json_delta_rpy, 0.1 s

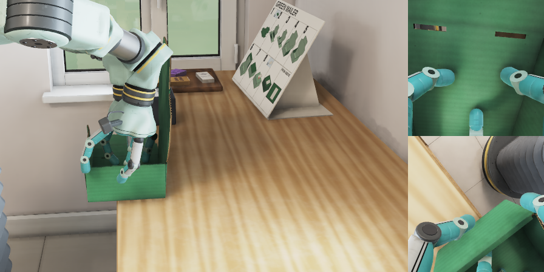R 482 -161 851, -26 0 -97, -41 91 11, 69, tips 0 -10 147, 56 32 147, -37 38 156. L 505 32 796, 1 0 -100, 82 57 1, 60, tips 0 40 146, 31 -18 145, -33 -19 145. Base. Camera 495 -1341 1355, 12 93 -34, 99 -13 0

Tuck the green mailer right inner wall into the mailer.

{"right": {"position": {"x": -0.2, "y": 1.3, "z": 1.1}, "rotation": {"roll": 0.5, "pitch": 0.9, "yaw": -2.2}, "grip": 0.46}, "left": {"grip": 0.50}}
